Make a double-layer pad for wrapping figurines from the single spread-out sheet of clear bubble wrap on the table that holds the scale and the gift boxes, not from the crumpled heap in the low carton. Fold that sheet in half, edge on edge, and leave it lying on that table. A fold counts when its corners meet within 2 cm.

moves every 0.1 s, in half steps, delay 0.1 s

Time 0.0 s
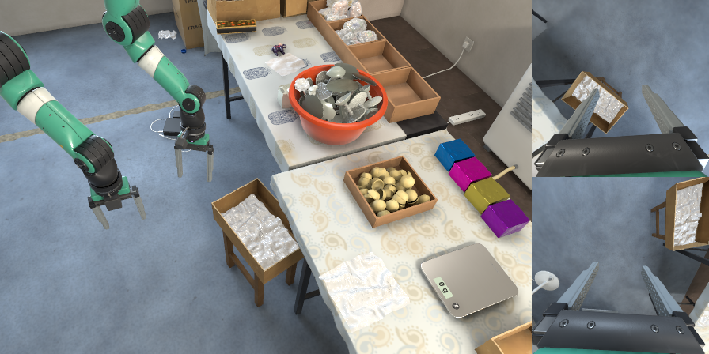C551 R415715384500600500594500534080e377610406 L451731435494596472401499517080e419625467

hold
B503500506
B509499521
B516498539
B522498551
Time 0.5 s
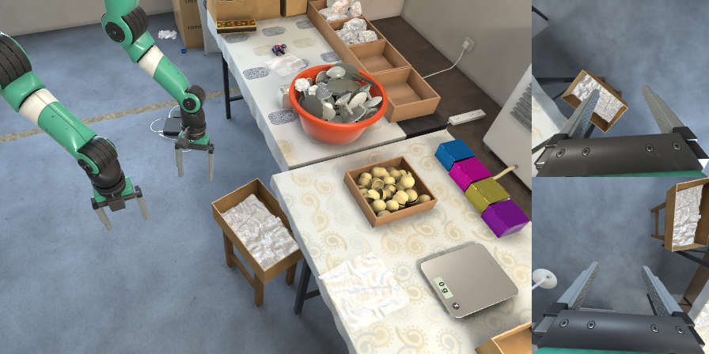C551 R418715384500600500593500538080e378610404 L452731435496596472401499513080e419625467

B524498555
B522498550
B515498536
B507499517
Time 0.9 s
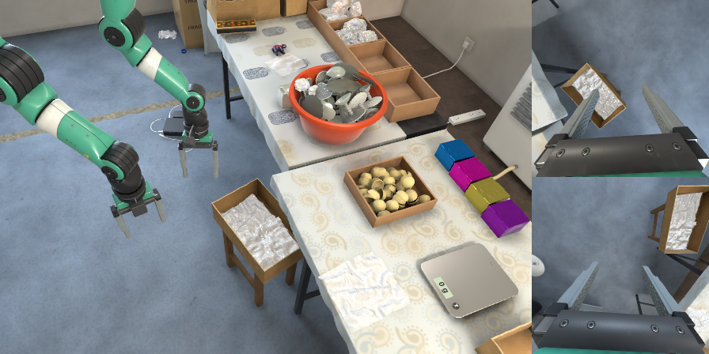C551 R430715380500600500586500551080e388610395 L456731436500596471400499498080e418625463

hold
hold
hold
hold
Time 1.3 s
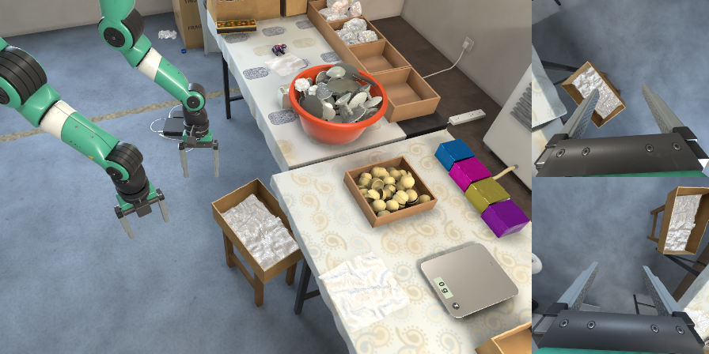C551 R431715380500600500585500553080e389610393 L456731437500596471400499496080e418625462

hold
R520492468489496494500 L525502514508518488460
R539482435477494485500 L552502529519536477500
R554474414468492480500 L574500535525548471500
R553472412467492481500 L578496534527550470500
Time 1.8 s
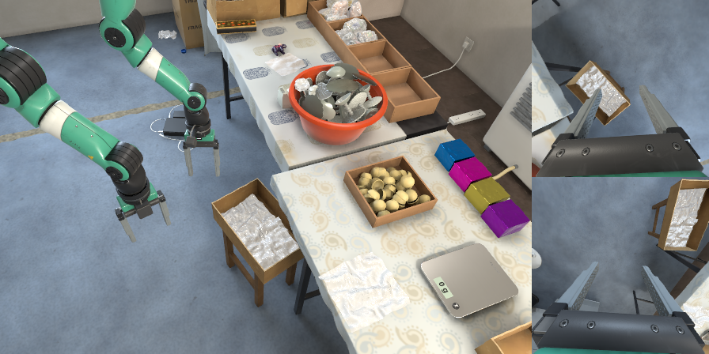C551 R434713375504600494584500554080e389610393 L460732439504597476400505506063e419625462

R554468414467490481500 L580492533529550469500
R555462416467490481500 L585488531529550469500
R554454418466488479500 L587486530529550469500
R554450420466488479500 L586482528529550471500
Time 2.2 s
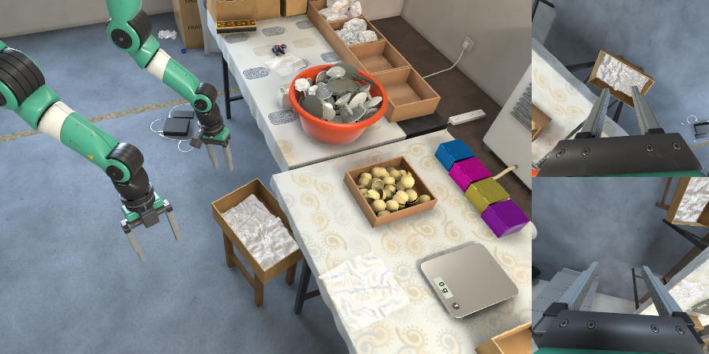C551 R444708360517596476581501559080e389610391 L474731445516598489410519539040e423626461

R554444425466488479500 L584478522531550470500
R555440427468488480500 L586474515531550470500
R553436434468488480500 L588470510531550470500
R552432436468488480500 L587466508532550472500
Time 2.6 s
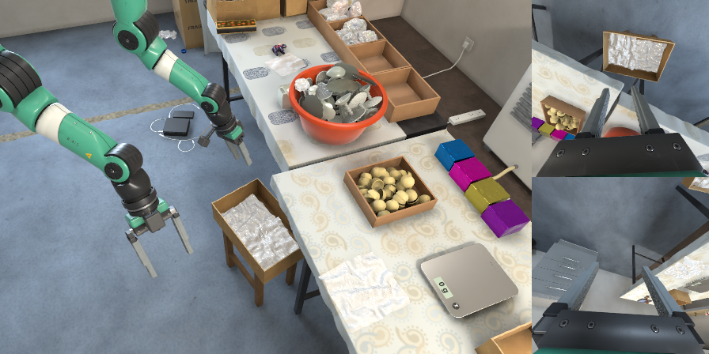C551 R454698346531586459576503564080e388611391 L490727449532595500431524568040e427626461

R552428441467486481500 L590460503533550474500
R553424444467486481500 L590456499533550474500
R553422449467486481500 L591452492534548471500
R552420453468486480500 L588450489534548471500
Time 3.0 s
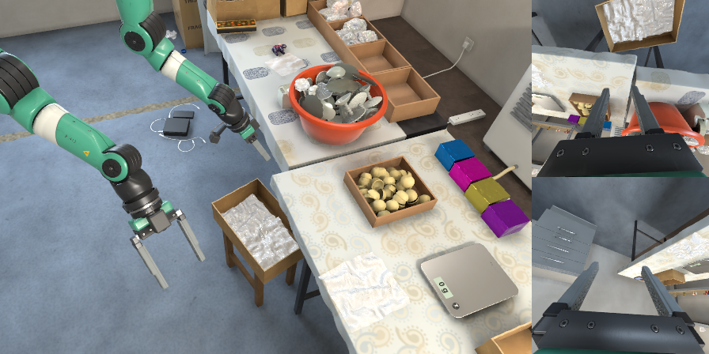C551 R463685335544572447571507570080e387611390 L506720450548587505460517590040e432626459

R550416458468484480500 L587446480534548471500
R549412461470484480500 L586442472534548471500
R548410468470482480500 L590438462533548470500
R546408475471482477500 L591432453530548468500
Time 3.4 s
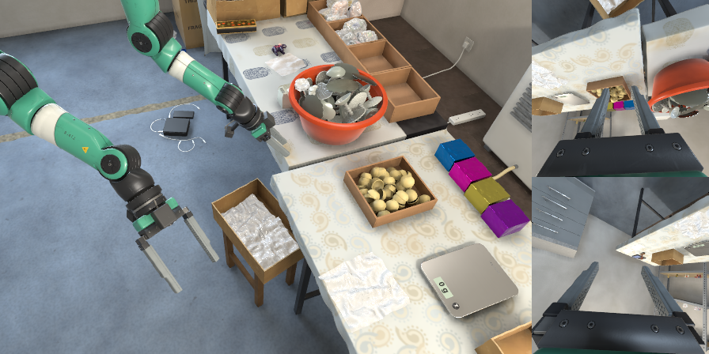C551 R473670327558555440566513574080e387611388 L521711448564576506491500600040e436626458

R545406484474482474500 L595420436527548465500
R545402489480482471500 L594408422520546464500
R543396496484482470500 L594396402507540463500
R540392499485482467500 L592388390494534464500
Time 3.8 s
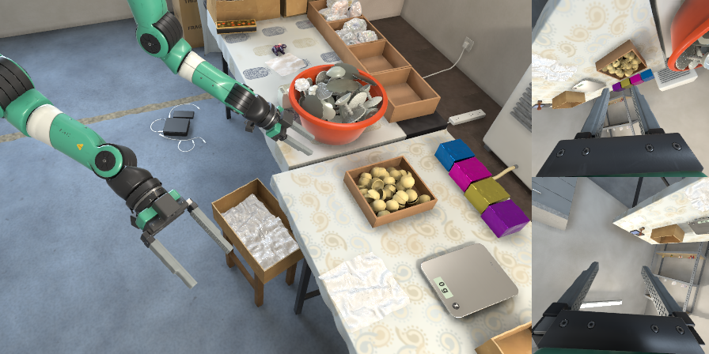C551 R481654324572535440559515579080e386611387 L538697437579561497518481597040e442625456

R533392502485482467500 L586382380484532465500
R529390502485482467500 L575380375479530468500
R521388504483482468500 L563376376477530468500
R515386505483482468500 L551374379479530468500
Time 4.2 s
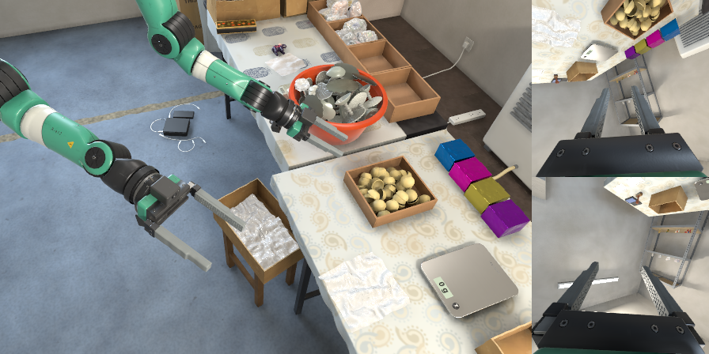C551 R488635324583515446553511584080e385611386 L555677417588542477534482592040e450623452

R508388510481482469500 L542372384478530466500
R506388515482482471500 L538368390479530468500
R498390518482482471500 L532362397479528468500
R493390520480482471500 L527354401478530466500
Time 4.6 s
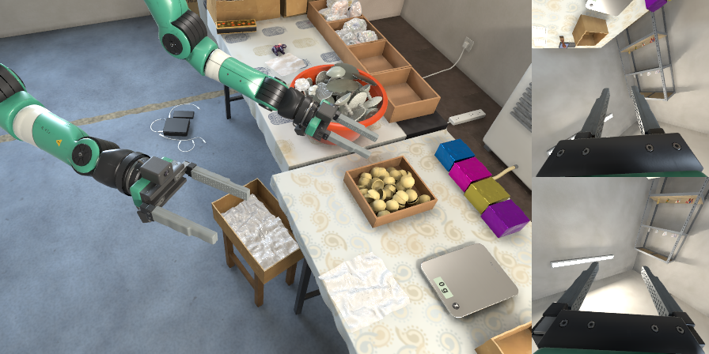C551 R491615326589493455545511589080e383612385 L564654396588520456547485587040e458620447

R489392526478482472500 L522344409479530463500
R485398534475482475500 L518340420484528459500
R484408536471484481500 L510350429497526454500
R483420539466484485500 L501368437512522450500
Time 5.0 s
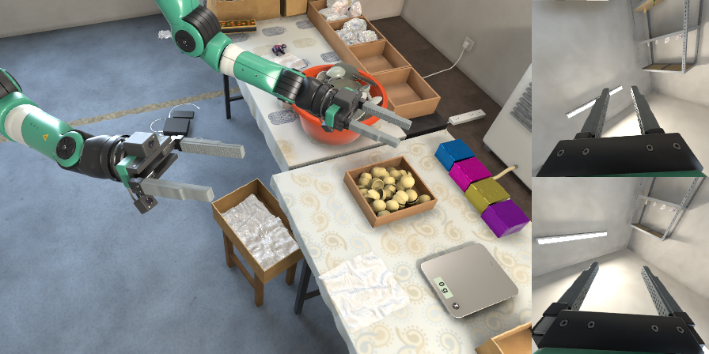C551 R489595330591473468537515592080e382612383 L568627379580494440558483580040e466615442

R484428541464486491500 L494394447524518447500
R485438543463486493500 L490414452532514444500
R485448545464486495500 L487430458534512445500
R486456546462488498500 L485438463537510447500
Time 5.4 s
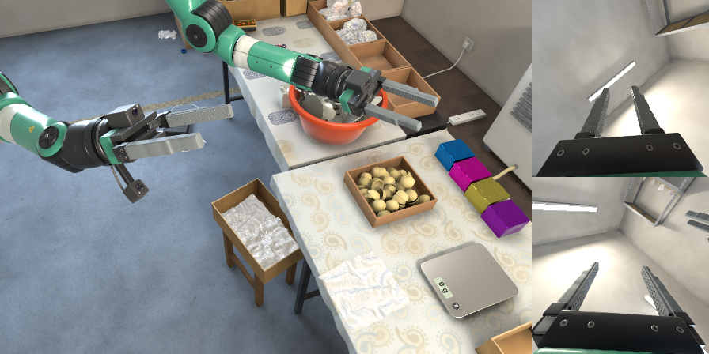C551 R486582337591461483531532590080e380613382 L568606368568479430557455569040e472610439

R485464545463488500500 L483450464538510448500
R487472544462490502500 L486458465538510448500
R489480543462490507500 L486466465539508448500
R490488540462490508500 L487472467539508448500
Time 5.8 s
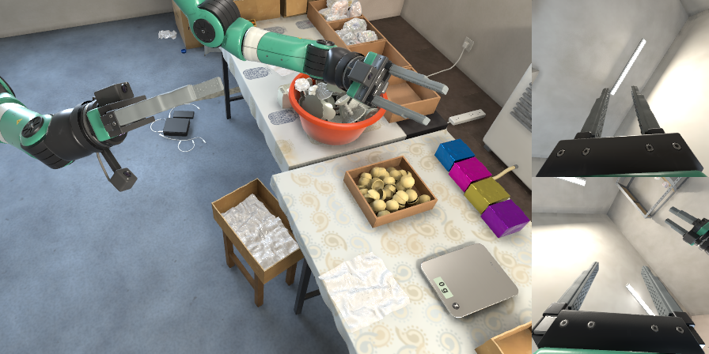C551 R484575345591459499525552582080e379613381 L566596361556477420541424551040e477606438

R489498537463492510500 L486478471540508450500
R487504533463492510500 L488482475540508450500
R487510533464494512500 L491488478540506450500
R488516529465494514500 L494490481540506450500
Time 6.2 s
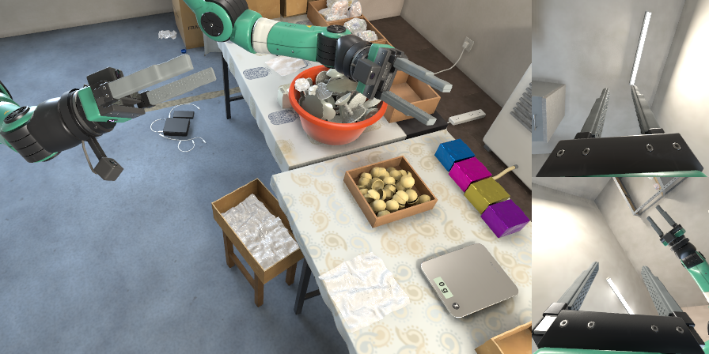C551 R482574352593465512517571568080e378613380 L564591356545482413515405527040e481602436

R489522522466496518500 L498496484543506451500
R489526515465498520500 L499500487544506453500
R487530511465498520500 L501504491544506453500
R485534506468500521500 L504506494544506453500
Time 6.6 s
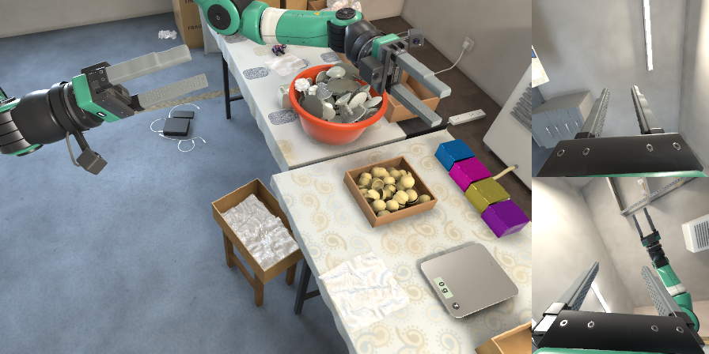C551 R479578357595478521508585551080e377613380 L563590353538493408485401501040e485597436

R484538498468502523500 L507508497544508453500
R482540492469504525500 L511512500544508454500
R480544487472506526500 L514514507546508454500
R476546482472506528500 L518516512547506455500
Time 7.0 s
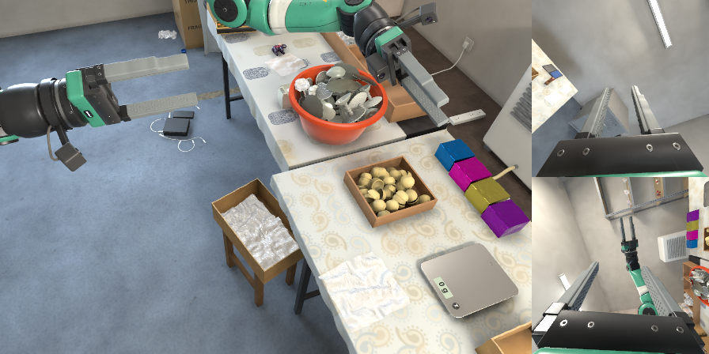C551 R477584357597496523496594533080e376613379 L564592352534509406457413476040e488593435

R473546476474508527500 L521514520547506455500
R469544471475510529500 L524514523548506457500
R466544464477514529500 L527514530550508458500
R463542461479514528500 L530514531549506461500
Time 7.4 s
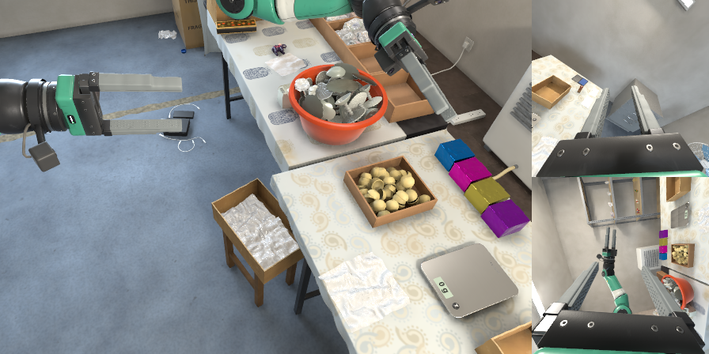C551 R472592353597516517481597517080e374614378 L567594355535527410435438456040e491588434

R473530470487510520500 L523510525535504473500
L511504513518502486500
R498504494497502503500
hold
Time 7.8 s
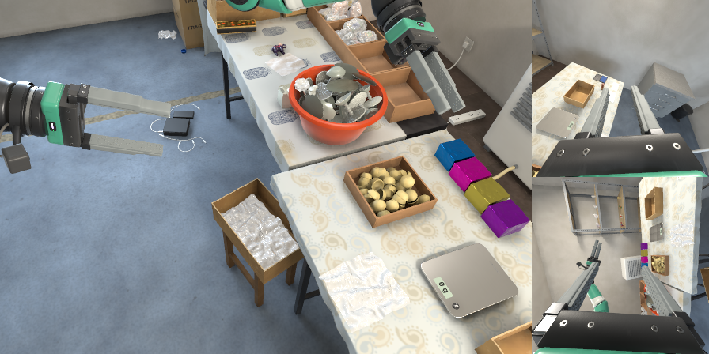C551 R467598347595530508469595509080e373614377 L571596359538540417424463447040e493584434

hold
hold
hold
R483512483494506511500 L512504519518502486500
R464522465489514522500 L526508539537504474500
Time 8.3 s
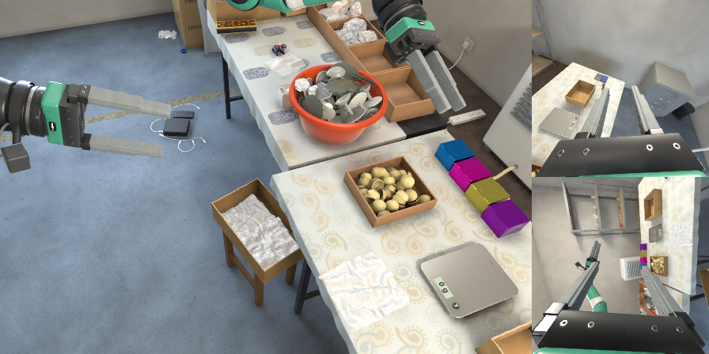C551 R467598347595530508469595508080e374614377 L571596360539541417424464446040e493584434

R448530452485520527500 L537506556551506467500
R449532454485520527500 L538504558552506468500
R463524467490514519500 L525500542536504477500
R483510483496508510500 L513500521
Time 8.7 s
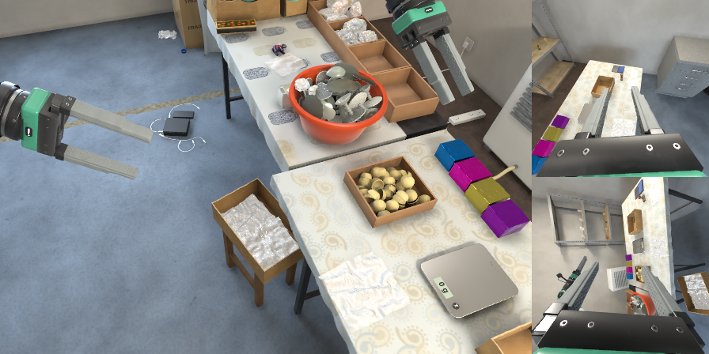C551 R459603339589545494455589504080e372614377 L577597369545556430418495443040e495580434

hold
hold
hold
hold
R500504500 L500504500
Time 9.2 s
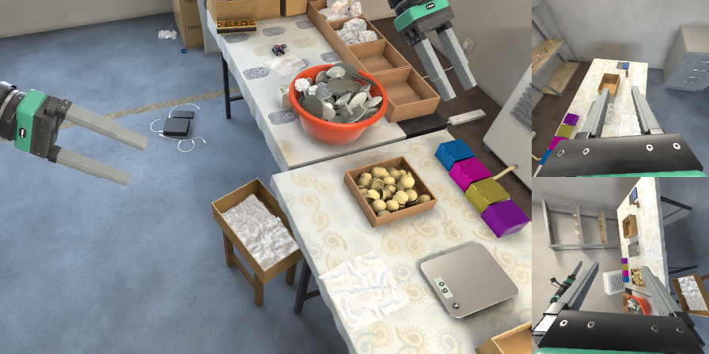C551 R457604338588547492453588504080e372614376 L578597370546557432418500443040e496579434

R500510500e498512501 L500510500e500510500
R500520500e498520501 L500520500e500518500
R500528500e500530500 L500528500e500528500
R500534500e500536500 L500534500e500534500
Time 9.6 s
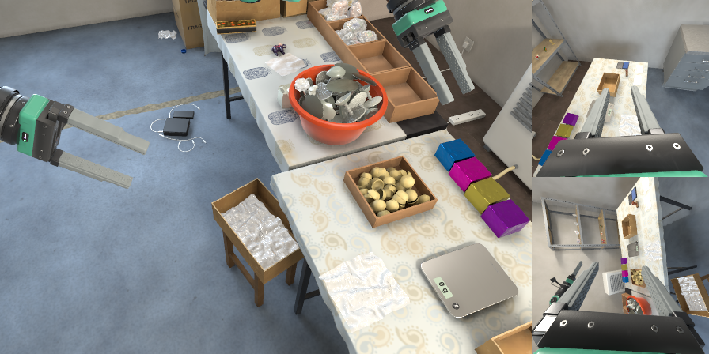C551 R457607338588547492453588505080e372615377 L578599370546557432418500443040e496580434

R500542500e500544500 L500542500e500542500
R500550500e498548501 L500550500e500548500
R500556500e497552503 L500558500e498552501
R500558500e495552504 L500558500e498552501
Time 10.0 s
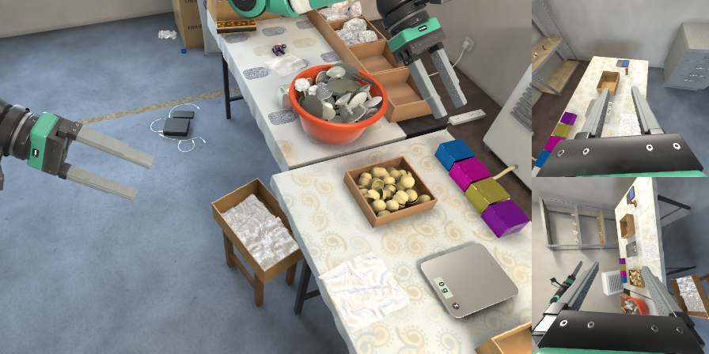C551 R458615338588547492453588505080e372623377 L578607370546557432418500443040e496587434

R500554500e497550503 L500554500e500550500
R500548500e498548501 L500548500e500548500
R500546500e500548500 L500546500e500546500
R500548500e500548500 L500548500e500548500
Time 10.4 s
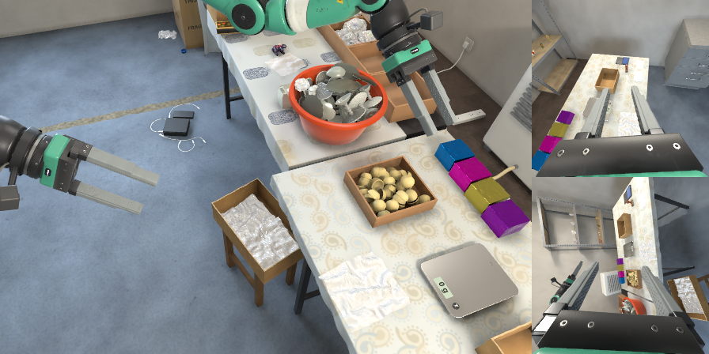C551 R458624338588547492453588504080e372632377 L578617370546557432418500443040e495597434

R500550500e498550501 L500548500e500548500
R500548500e500550500 L500548500e500548500
R500548500e500550500 L500548500e500548500
R500548500e500550500 L500548500e500548500
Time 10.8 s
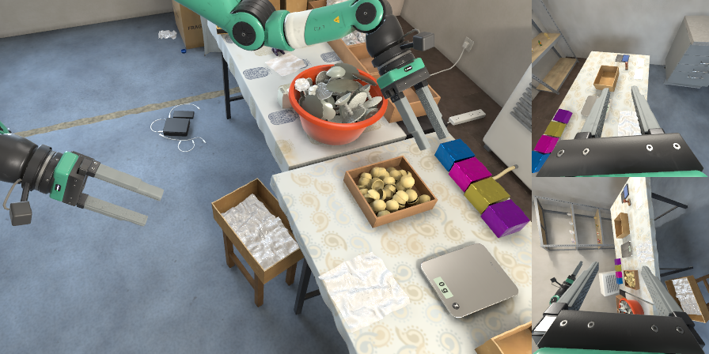C551 R458633338588547492453588505080e372640377 L578626370546557432418500443040e495605434

R500548500e500550500 L500546500e500548500
R500550500e498550501 L500550500e500548500
R500548500e498550501 L500548500e500548500
R500548500e500550500 L500550500e500548500
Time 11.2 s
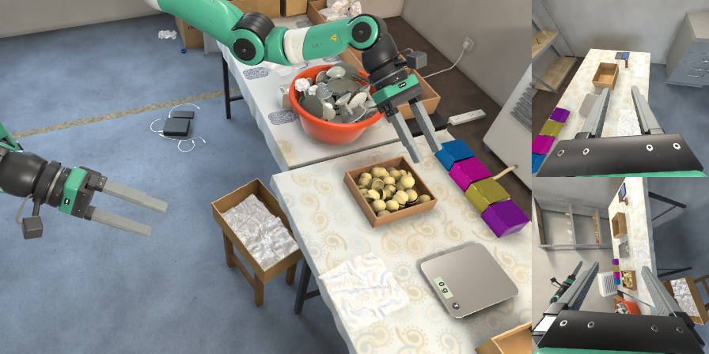C551 R458642338588547492453588504080e372649377 L578635370546557432418500443040e495614434

R500548500e500550500 L500548500e500548500
R500548500e500550500 L500548500e500548500
R500546500e500548500 L500546500e500548500
R500546500e500548500 L500546500e500546500
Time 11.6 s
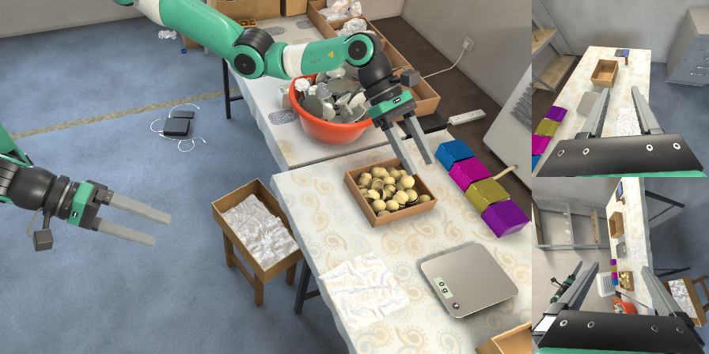C551 R458651338588547492453588505080e372658377 L578643370546557432418500443040e495623434

R500546500e500548500 L500546500e500546500
R500548500e500548500 L500546500e500546500
R500550500e498550501 L500550500e500548500
R500550500e498550501 L500550500e500548500
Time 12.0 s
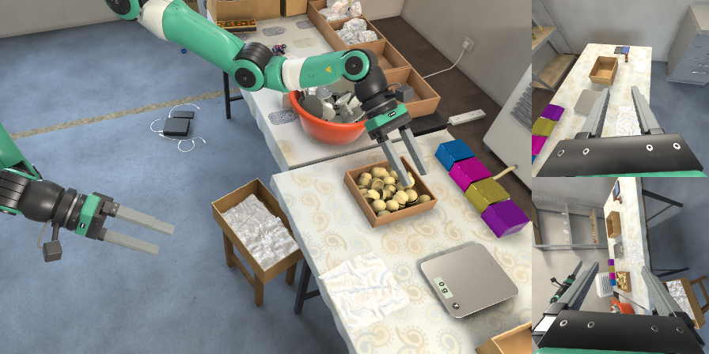C551 R458659338588547492453588504080e372667377 L578652370546557432418500443040e495631434

R500548500e500548500 L500548500e500548500
R500548500e500548500 L500548500e500548500
R500546500e500548500 L500546500e500548500
R500548500e500548500 L500548500e500548500
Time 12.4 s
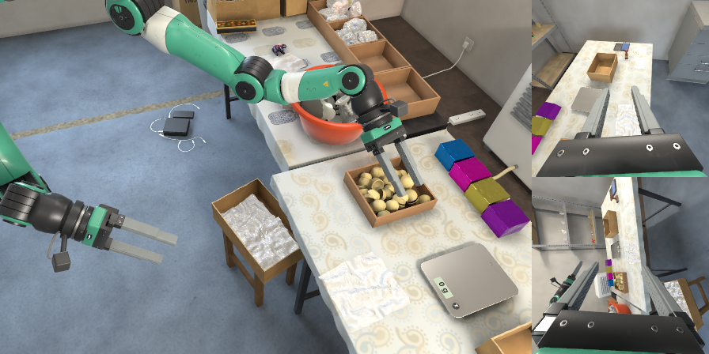C551 R458668338588547492453588504080e372675377 L578661370546557432418500443040e495640434

R500548500e500548500 L500548500e500548500
R500548500e500548500 L500548500e500548500
R500546500e500548500 L500548500e500548500
R500546500e500548500 L500548500e500548500
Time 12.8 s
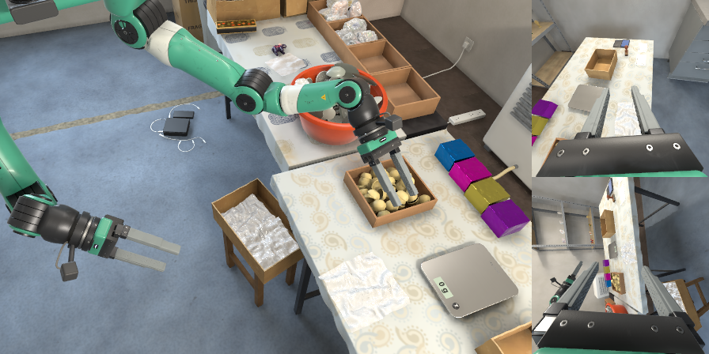C551 R458677338588547492453588504080e372684377 L578669370546557432418500443040e495649434

R500546500e500548500 L500548500e500548500
R500548500e500550500 L500548500e500548500
R500550500e500550500 L500548500e500548500
R500550500e498550501 L500548500e500548500
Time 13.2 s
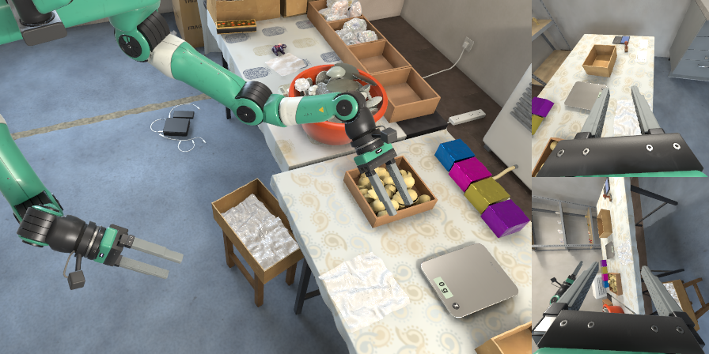C551 R457685338588547492453588505080e372693377 L578678370546557432418500443040e495657434

R500546500e500548500 L500546500e500546500
R500540500e501546497 L500542500e502544499
R500532500e504542494 L500534500e502540499
R500524500e503532497 L500524500e502530499
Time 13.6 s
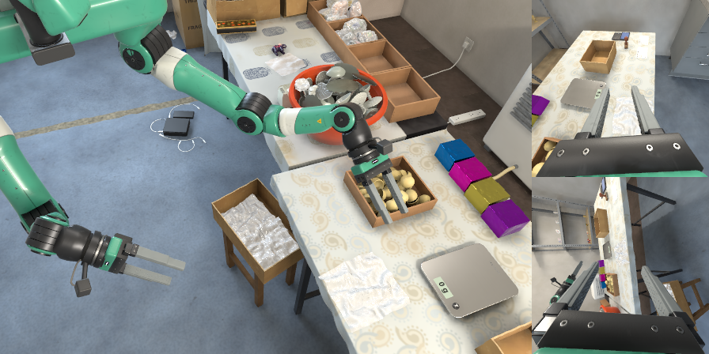C551 R457693338588547492453588505080e372701377 L578686370546557432418500443040e496666434

R500516500e501520497 L500514500e502518499
hold
hold
hold
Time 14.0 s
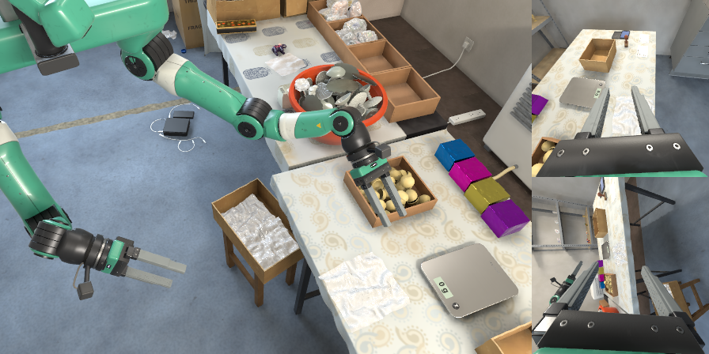C551 R457696338588547492453588504080e372706376 L578688370546557432418500443040e496670434

L500504500
R500508500e498508501 L498510501e500508500
R500518500e498518501 L498520501e500518500
R500532500e500532500 L500532500e500530500
R500544500e498544501 L500544500e500542500
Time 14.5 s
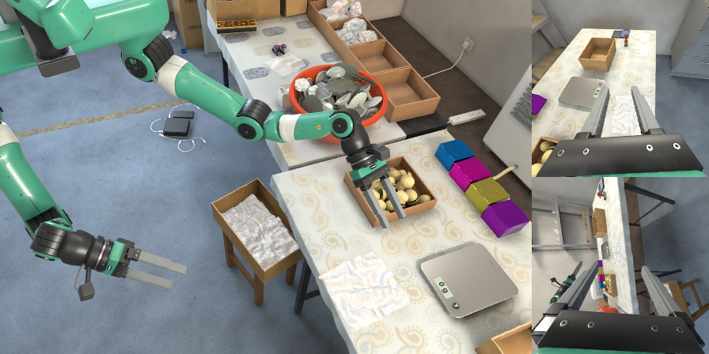C551 R457698338588547492453588505080e372707377 L578691370546557432418500443040e496671434

R500554500e497552503 L500554500e500550500
R500560500e496554506 L500562500e498554501
R500558500e497552503 L500558500e498552501
R500554500e499550503 L500552500e500550500
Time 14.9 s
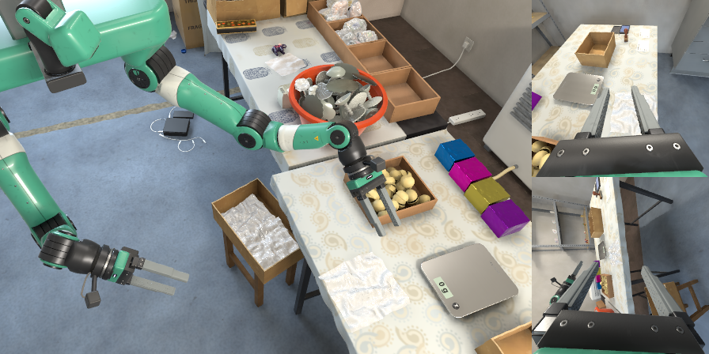C551 R457707338588547492453588505080e372715377 L578700370546557432418500443040e496680434

R500548500e500548500 L500546500e500546500
R500548500e500548500 L500546500e500546500
R500546500e500548500 L500546500e500546500
R500548500e500548500 L500548500e500548500
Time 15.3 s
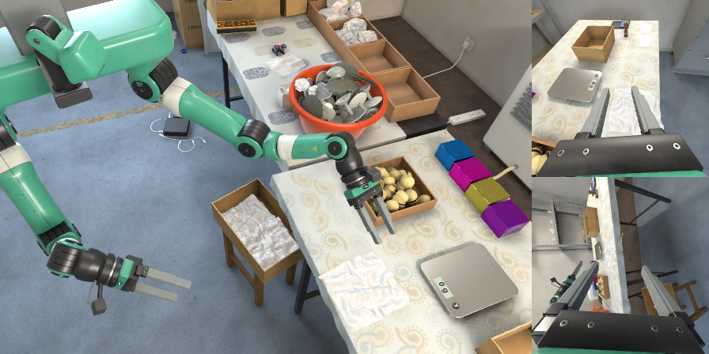C551 R457716338588547492453588504080e372724377 L578709370546557432418500443040e495689434

R500546500e500548500 L500548500e500546500
R500546500e500548500 L500546500e500546500
R500548500e500548500 L500546500e500546500
R500546500e500548500 L500544500e502546499
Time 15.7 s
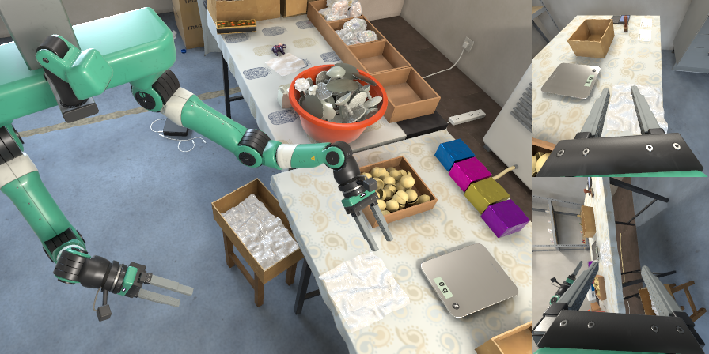C551 R457725338588547492453588505080e372732377 L578718370546557432418500443040e495697434

R500546500e500548500 L500546500e500546500
R500546500e500548500 L500546500e500546500
R500548500e500548500 L500550500e500548500
R500548500e500548500 L500548500e500548500
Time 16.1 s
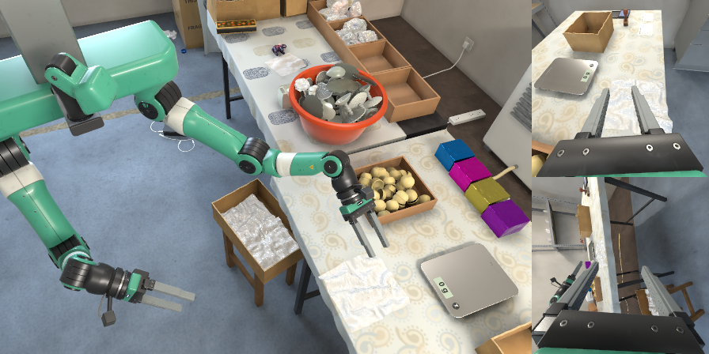C551 R457733338588547492453588504080e372741377 L578726370546557432418500443040e495706434

R500548500e500548500 L500548500e500548500
R500548500e500548500 L500548500e500546500
R500544500e501546497 L500544500e502546499
R500534500e504544494 L500536500e502542499
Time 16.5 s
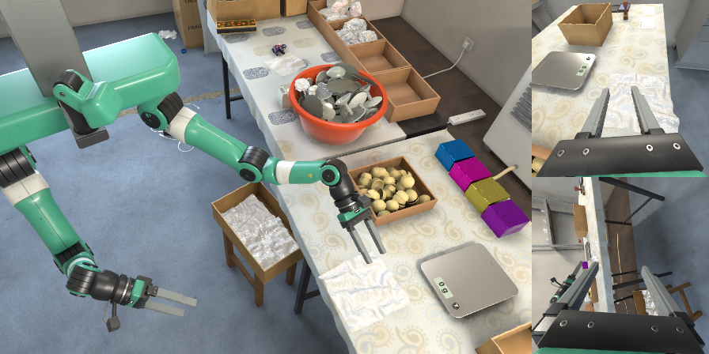C551 R458742338588547492453588504080e372749377 L578735370546557432418500443040e495714434

R500522500e504532494 L500522500e502528499
hold
hold
hold
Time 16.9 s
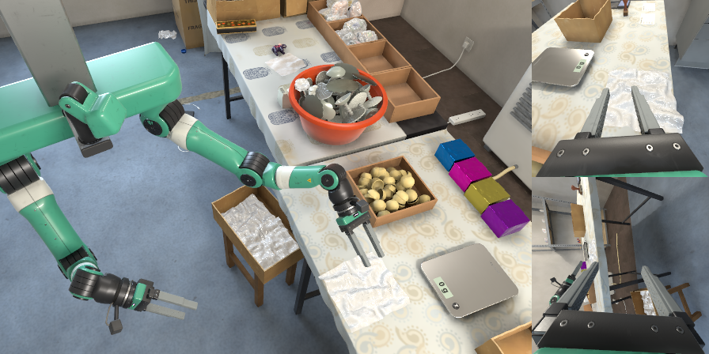C551 R457746338588547492453588504080e372755376 L578738370546557432418500443040e496720434

hold
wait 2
L506524493500498500500
L513548489502494499500
L517564483502492499500
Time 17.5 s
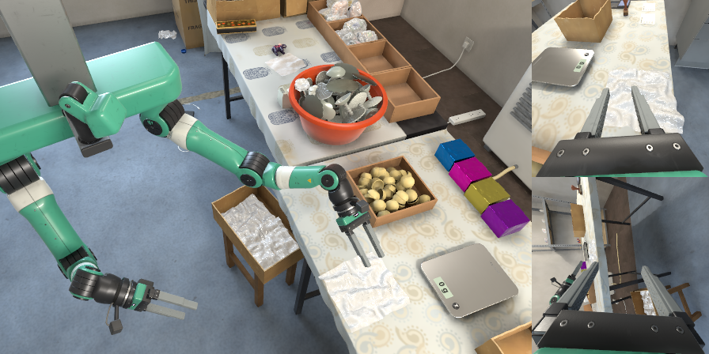C551 R458746338588547492453588505080e372755376 L578739370546557432418500443040e496720434

L517564483
L513560489500496500500
R500500500 L511552496
L506540500
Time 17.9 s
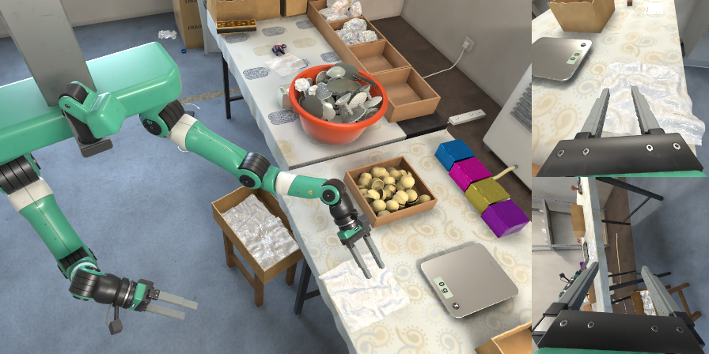C551 R457746338588547492453588504080e372755376 L581751367549558434420500440040e496719432

L501526502
L496514510
L492508518
L488504524
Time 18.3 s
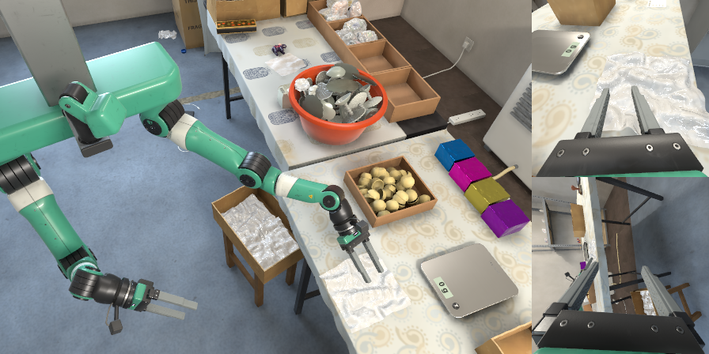C551 R457746338588547492453588504080e372755376 L582756367549557435420500440040e495719432

L484504530
L473504552501502502500
L461504576501504502500
L455504593
